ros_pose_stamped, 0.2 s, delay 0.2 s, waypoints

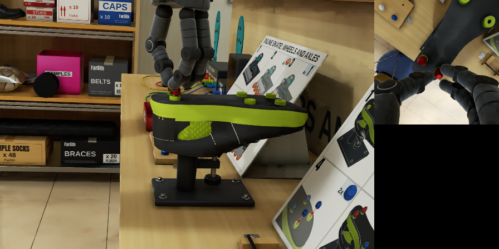R 565 -158 224, 0 0 -100, 58 -81 0, 11, tips 0 -17 176, 15 16 178, -15 16 178. Base. Camera 473 -968 359, 14 96 -26, 99 -13 7
pose: {position: {x: 0.5653, y: -0.1585, z: 0.2243}, orientation: {x: 0.952, y: 0.306, z: -0.001, w: 0.002}}
gripper: {position: 0.0105}
thumb: {thumb_x: 0.0000, thumb_y: -0.0174, thumb_z: 0.1763}
index: {index_x: 0.0152, index_y: 0.0157, index_z: 0.1778}
middle: {middle_x: -0.0152, middle_y: 0.0157, middle_z: 0.1777}
base: {forward: 0.0000, left: 0.0000, turn_left: 0.000}

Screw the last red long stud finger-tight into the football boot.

pose: {position: {x: 0.5653, y: -0.1585, z: 0.2183}, orientation: {x: 0.926, y: 0.379, z: -0.001, w: 0.001}}
gripper: {position: 0.0108}
thumb: {thumb_x: 0.0000, thumb_y: -0.0169, thumb_z: 0.1762}
index: {index_x: 0.0152, index_y: 0.0154, index_z: 0.1781}
middle: {middle_x: -0.0152, middle_y: 0.0157, middle_z: 0.1779}
base: {forward: 0.0000, left: 0.0001, turn_left: 0.000}
